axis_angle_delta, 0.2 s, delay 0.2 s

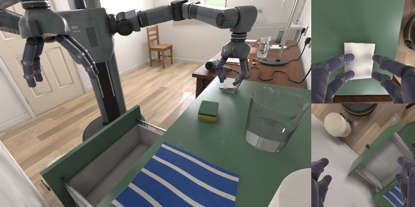R 678 39 1008, 0 0 -100, 0 100 0, 151, tips 22 -87 176, 22 87 176, -22 87 176, -22 -87 176. L 537 704 845, -2 -1 -100, -72 -70 2, 39, tips 22 29 176, 22 -29 176, -22 -29 176, -22 30 176. Camera 1178 256 1160, -85 10 -52, 16 98 -8

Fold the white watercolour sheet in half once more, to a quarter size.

right position: 0.0 0.0 0.0
left position: 0.4 0.4 -2.9; rotation: -0.35 -0.50 -0.79 0.6; gripper: 3.9; thumb: 0.0 -0.1 0.0; index: 0.0 0.0 0.0; middle: 0.0 0.1 0.0; ring: 0.0 0.0 0.0
